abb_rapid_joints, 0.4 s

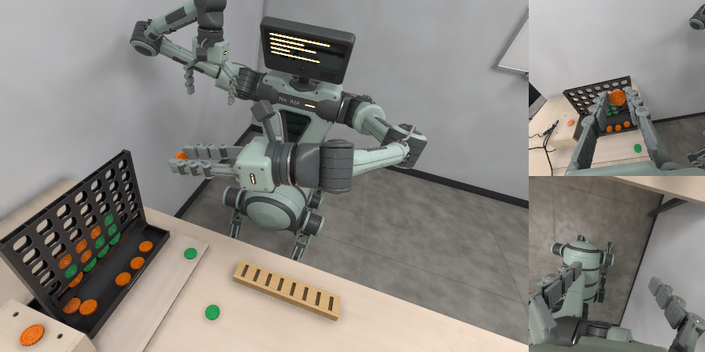R joints 129 57 -80 118 -48 115 -108, 344 -217 267, 0 0 -100, 0 -100 0, 116. L joints 104 18 -85 46 -23 68 -65, 702 -74 329, 0 -96 -28, -100 0 0, 31. Torso joints 205. Camera 1028 140 616, -76 -18 -63, -32 94 12
T_ROB_R: MoveAbsJ [128.7,57.5,-79.9,117.6,-48.3,115.2,-108.2], vmax, fine, tool0;
T_ROB_R: g_MoveTo 116.0;
T_ROB_L: MoveAbsJ [103.6,18.0,-84.6,46.4,-22.8,67.8,-64.7], vmax, fine, tool0;
T_ROB_L: g_MoveTo 30.7;
Set_torso [205.3];

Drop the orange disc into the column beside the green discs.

T_ROB_R: MoveAbsJ [128.7,57.5,-79.9,117.6,-48.4,115.2,-108.2], vmax, fine, tool0;
T_ROB_L: MoveAbsJ [99.1,15.2,-81.3,46.6,-16.9,61.4,-69.9], vmax, fine, tool0;
T_ROB_L: g_MoveTo 27.4;
